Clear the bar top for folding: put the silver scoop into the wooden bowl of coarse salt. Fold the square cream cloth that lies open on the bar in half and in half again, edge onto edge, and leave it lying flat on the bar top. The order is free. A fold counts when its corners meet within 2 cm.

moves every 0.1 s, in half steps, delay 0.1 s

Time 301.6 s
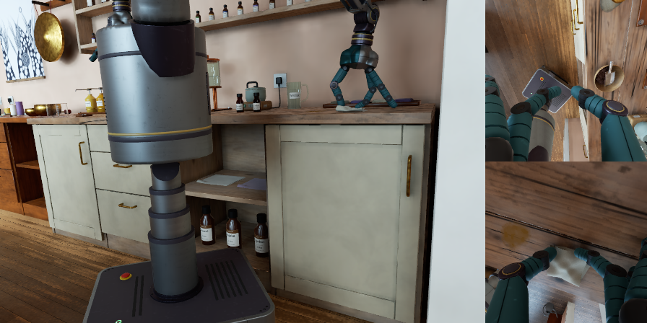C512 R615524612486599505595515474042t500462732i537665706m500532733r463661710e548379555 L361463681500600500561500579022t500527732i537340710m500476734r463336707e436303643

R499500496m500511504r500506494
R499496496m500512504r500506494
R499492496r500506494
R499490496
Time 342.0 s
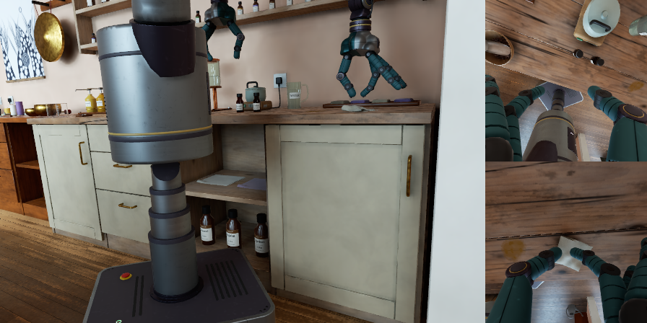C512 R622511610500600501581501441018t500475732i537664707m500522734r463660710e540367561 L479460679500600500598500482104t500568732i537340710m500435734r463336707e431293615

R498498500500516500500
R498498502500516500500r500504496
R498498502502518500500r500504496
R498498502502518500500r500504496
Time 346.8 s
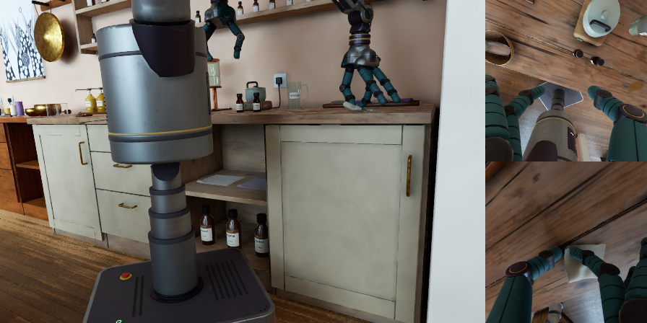C512 R622524614499600503548503412017t500475732i537664707m500521734r463663708e540377566 L479460679500600500598500482104t500568732i537340710m500435734r463336707e431293615

R498500498m500503501r500502498
Rr500504496
hold
Rm500503501
Rt500503500m500499501r500503497
R499500494t500505500m500496500
R500500492t500505500m500495500
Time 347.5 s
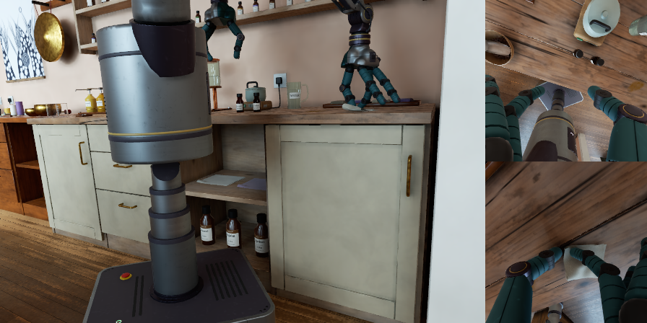C512 R622524614499600503548503412017t500476732i537664707m500521734r463661710e540377566 L479460679500600500598500482104t500568732i537340710m500435734r463336707e431293615

R500500492t500505500m500495500
R501500494t500505500m500496501
R501500494t500505500m500496501
R500500492t500505500m500496501
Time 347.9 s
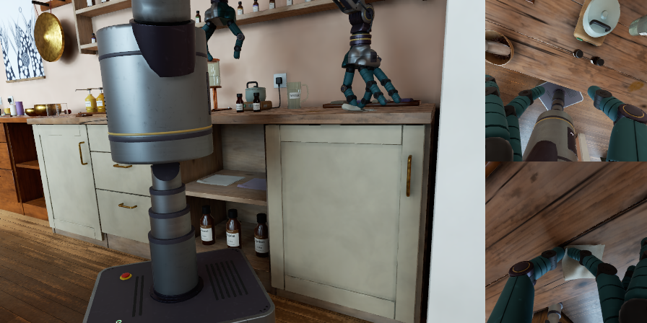C512 R623524613499600503548503412004t500482732i537664707m500514734r463660710e541377565 L479460679500600500598500482104t500568732i537340710m500435734r463336707e431293615

Rt500505500m500496500
R499500494t500506500m500495500
R498502492t500506497i500499501m500492497r500503497
R500502492t500517492i500492507m500475488r500499500
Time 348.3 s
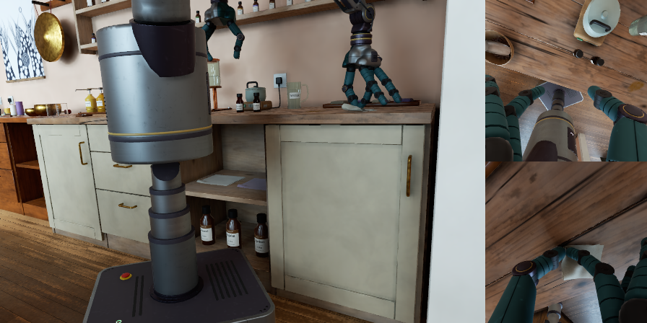C512 R623524613499600503548503412000t500485733i537664707m500512735r463660710e541377565 L479460679500600500598500482104t500568732i537340710m500435734r463336707e431293615

Rt500528486i500490508m500461478r500495504
R499500494t500531484i500490508m500456475r500492506
Ri500490508r500493505
Ri500490507m500457475r500495504
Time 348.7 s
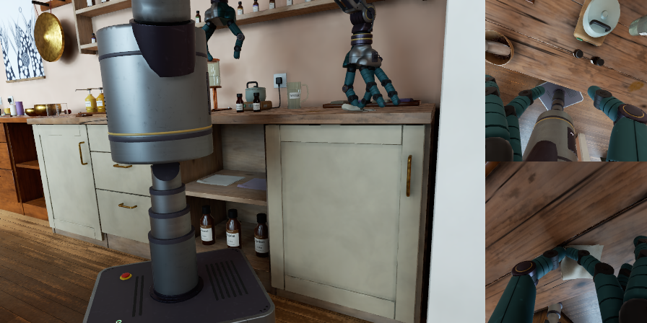C512 R623524612499600503548503412000t500485733i537652716m500511735r463645722e541377564 L479460679500600500598500482104t500568732i537340710m500435734r463336707e431293615

Ri500489507r500499501
Ri500489507r500500499
Ri500489506r500499501
Ri500489506
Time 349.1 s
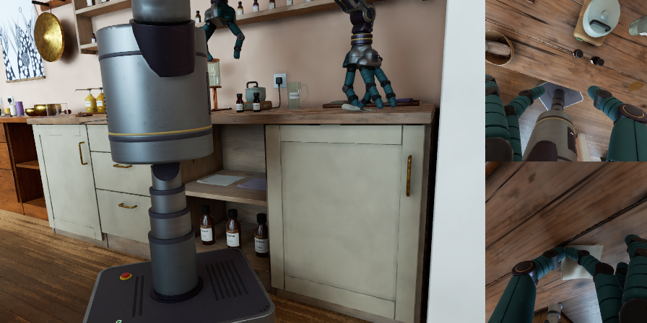C512 R623524612499600503548503412000t500485733i537640724m500511735r463640725e541377564 L479460679500600500598500482104t500568732i537340710m500435734r463336707e431293615

Ri500490505r500503498
R497496495502500500500i500490505
R497492495503500497500
R495486495505500493500
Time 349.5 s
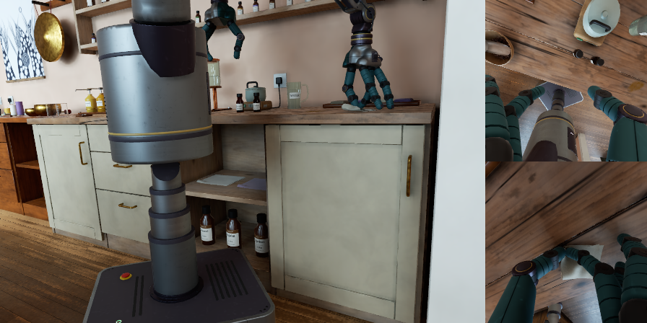C512 R623524612500600504548504412000t500485733i537626732m500511735r463639727e541375564 L479461679500600500598500482104t500568732i537340710m500435734r463336707e431293615

R492480493506500489500
R490476492507500484500
R488476492510502479500
R486476491511502477500
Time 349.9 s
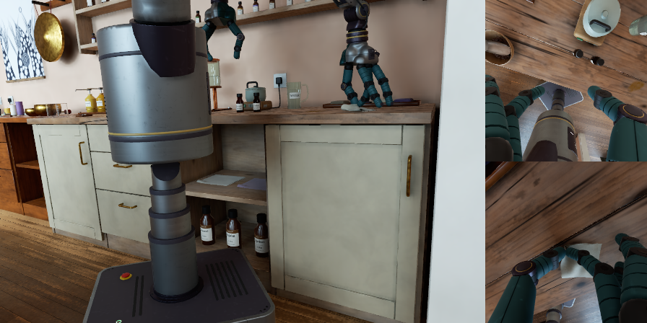C512 R622521611509599509548504413000t500485733i537625732m500511735r463638727e538366562 L479461679500600500598500482104t500568732i537340710m500435734r463336707e431293616

R485476489511500477500
R486478491510500481500
R488482492507502486500
R492488493505502493500
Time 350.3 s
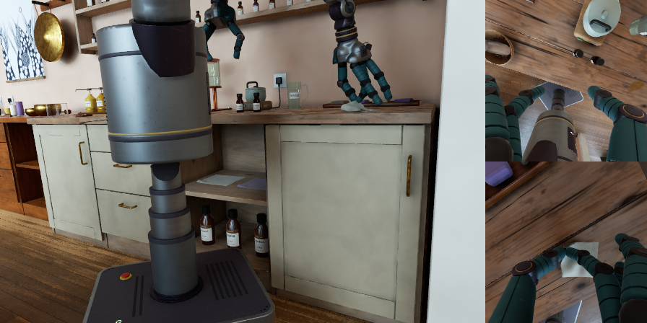C512 R620516610526595519549504413000t500485733i537625732m500511735r463638727e532350557 L479460679500600500598500482104t500568732i537340710m500435734r463336707e431293616

hold
hold
hold
R498496498
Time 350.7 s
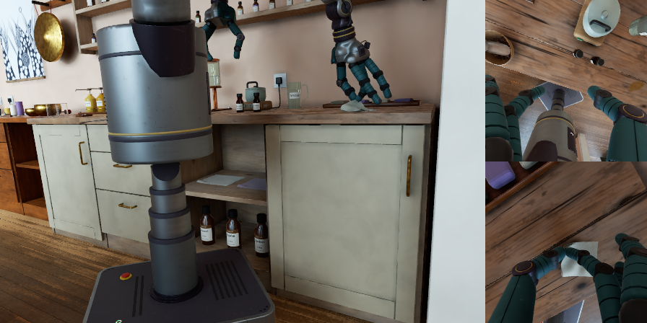C512 R620516610527594519548504413000t500485733i537625732m500511735r463638727e532350557 L479461679500600500598500482104t500568732i537340710m500435734r463336707e431293616

hold
hold
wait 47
R495490497503500493500
R490484494506500489500
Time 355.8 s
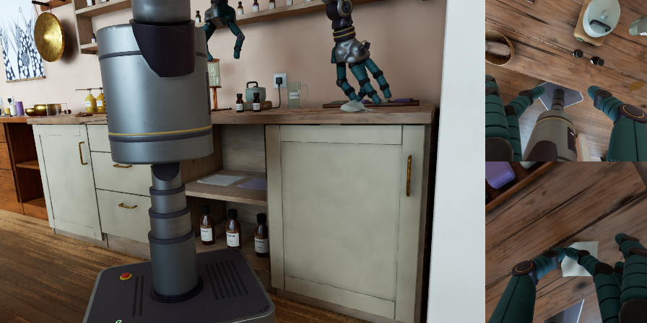C512 R620516610527594519548504413000t500485733i537625732m500511735r463638727e531349557 L479461679500600500598500482104t500568732i537340710m500435734r463336707e431293615

R486480491507500484500
R483480489509500484500
R481482490509502484500
R483484487509502486500
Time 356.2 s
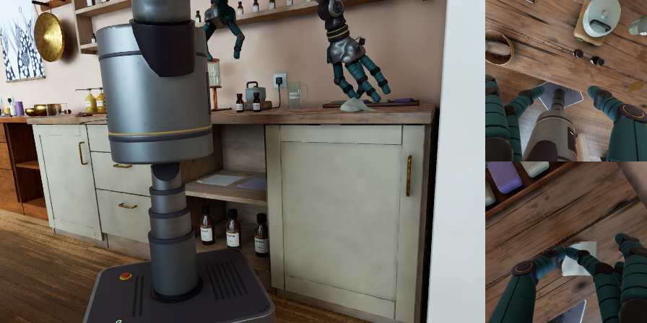C512 R618512609537590524549503413000t500485733i537625732m500511735r463638727e530344553 L479460679500600500598500482104t500568732i537340710m500435734r463336707e431293616

R484484491508500488500
R483486489506500489500
R486488491506500490500
R486492491505500493500
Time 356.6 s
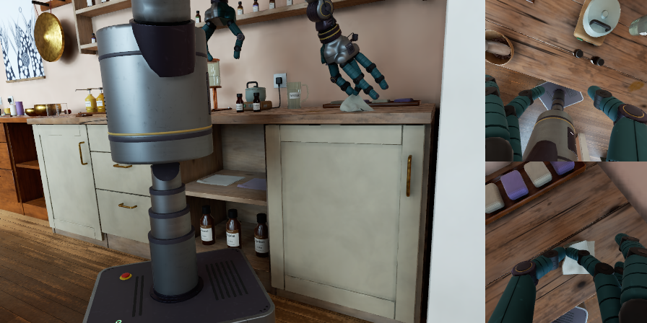C512 R615509607547584529549503413000t500485733i537625732m500511735r463638727e529340549 L479460679500600500598500482104t500568732i537340710m500435734r463336707e431293616

hold
R497496497
hold
hold
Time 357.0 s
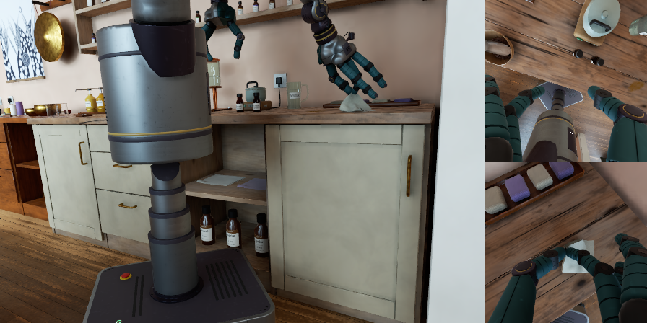C512 R613508606549581530549503413000t500485733i537625732m500511735r463638727e530339547 L479460679500600500598500482104t500568732i537340710m500435734r463336707e431293616

hold
hold
L522498489500502502500
L546502484498506502500e498510546
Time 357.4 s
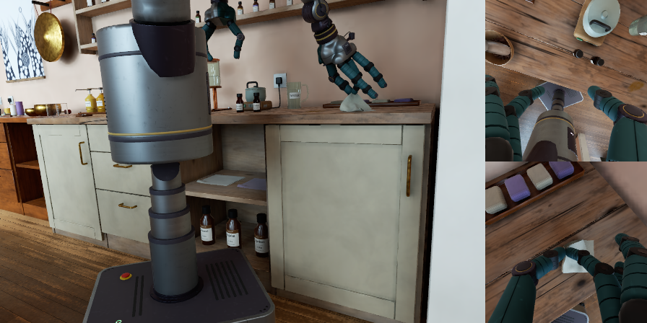C512 R613508606549582530549503413000t500485733i537625732m500511735r463638727e530339547 L480461678500600500598500481104t500568732i537340710m500435734r463336707e431294617

L544502484498506502500e489512552
L528500490e482510547
L520498489500502500500e483510543
L520496489500504500500e485512542
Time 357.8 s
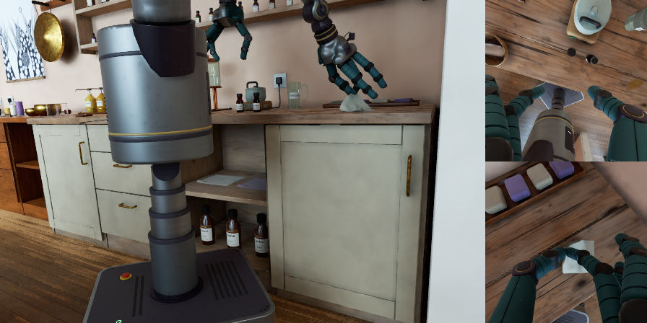C512 R614508607549582530549503413000t500485733i537625732m500511735r463638727e529339547 L488462677498600499598502479104t500568732i537340710m500435734r463336707e430295624

L522498487e482514547
L522498489500502498500e477516552
L521496491500502498500e493510532
L519494492500504498500e523502501
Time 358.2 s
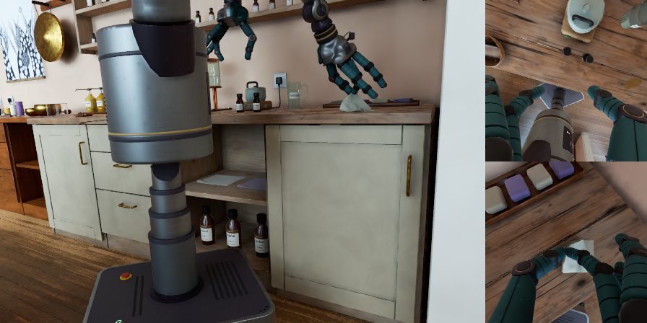C512 R613508606549582530549503413000t500485733i537625732m500511735r463638727e529339547 L493462675497600499597503476104t500568732i537340710m500435734r463336707e427297632

L530496485498504500500e565496471
L549500479498506500500e597498458
L560504476498508502500
L572504476498510502500
